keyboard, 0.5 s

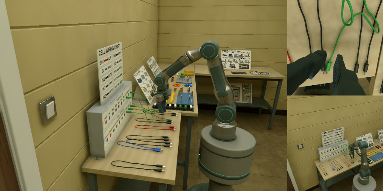R 145 641 1456, 12 99 10, 52 -15 84, 19. Base. Camera 716, 0 34 94, 100 0 0

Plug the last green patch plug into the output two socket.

> d5 f9 s2 k1 e1
